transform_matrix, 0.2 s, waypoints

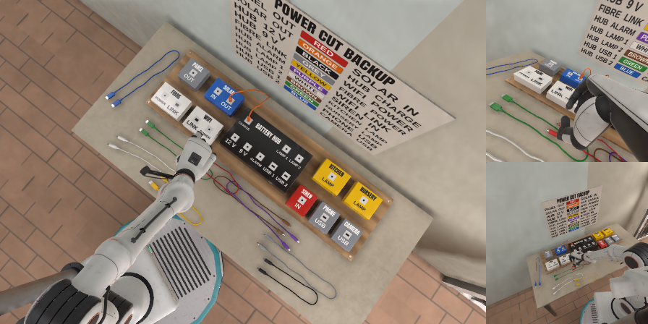R 474 337 84, -8 28 -96, 88 46 7, 8, tips 25 45 155, 25 88 157, 9 62 105, -14 57 94, -30 55 85. Base. Camera 529 49 1277, 7 13 -99, 86 -51 0
matrix: -0.463 0.883 -0.077 0.474 0.839 0.464 0.284 0.337 0.286 0.067 -0.956 0.084; gripper: 0.008; thumb: 0.025 0.045 0.155; index: 0.025 0.088 0.157; middle: 0.009 0.062 0.105; ring: -0.014 0.057 0.094; little: -0.030 0.055 0.085
base: 0.000 0.000 0.000

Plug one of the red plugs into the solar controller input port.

matrix: -0.377 0.917 -0.131 0.456 0.846 0.398 0.355 0.336 0.378 0.023 -0.926 0.064; index: 0.025 0.087 0.157; little: -0.030 0.056 0.085
